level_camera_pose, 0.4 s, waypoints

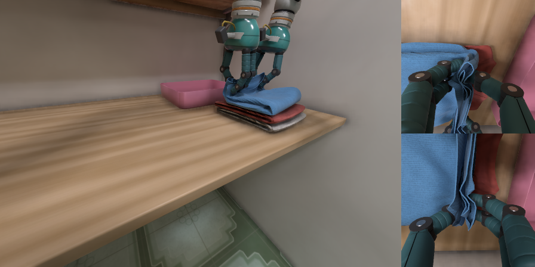R 192 63 482, -19 98 0, -62 -12 77, 2, tips 0 -12 146, 12 8 145, -12 7 144. L 93 63 410, -3 99 12, -62 -12 78, 0, tips 0 4 142, 12 -13 147, -12 -13 147. Base. Head 2 28. Camera 952, 0 47 88, 100 0 0
R548516370481598500438488577002t500500500i500500500m500500500 L523516353497599512438488578000t500500500i500500500m500500500 B500500500 E500500

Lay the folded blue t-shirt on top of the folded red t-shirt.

R548519371480598502438486577000t500519490i500491497m500491496 L522519354496599513438487577000t500490495i500515493m500514493
